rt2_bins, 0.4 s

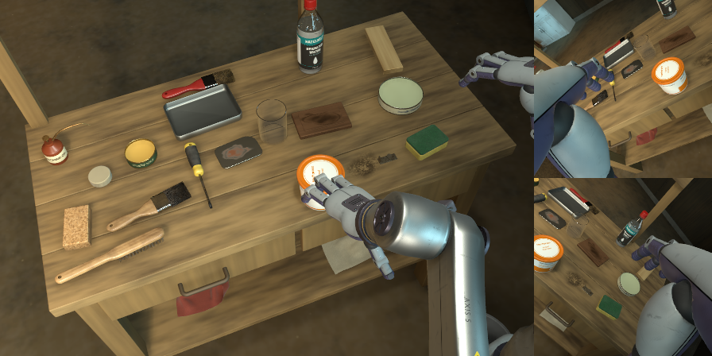R 307 -348 402, 0 0 -100, 94 -35 0, 106, tips 16 -40 116, 32 144 115, 6 144 116, -21 145 112. L 392 -17 342, 0 0 -100, -94 35 0, 106, tips 17 41 115, 32 -144 115, 5 -146 115, -21 -146 111. Camera 172 389 1143, 42 -41 -81, -76 -65 -7

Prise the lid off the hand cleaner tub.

0 169 139 97 148 131 115 0 128 134 132 128 124 131 128 126 130 129 123 133 160 114 95 89 140 132 0 128 127 129 128 130 129 128 129 128 128 129 130
